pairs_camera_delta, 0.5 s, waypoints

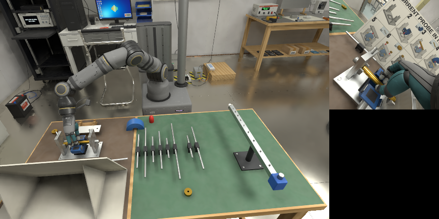R -371 133 783, 5 80 60, 11 59 -80, 15, tips 14 25 104, 18 53 106, 3 53 105. Base. Camera 637, -2 -80 -60

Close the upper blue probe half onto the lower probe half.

position x=-1 y=-76 z=-6 rotation rx=+0.1 ry=+2.0 rz=-2.7 grip=+10 thumb thumb_x=-1 thumb_y=-4 thumb_z=+1 index index_x=+0 index_y=+4 index_z=+0 middle middle_x=+0 middle_y=+5 middle_z=+0 | base forward=+0 left=+0 turn_left=+0.0
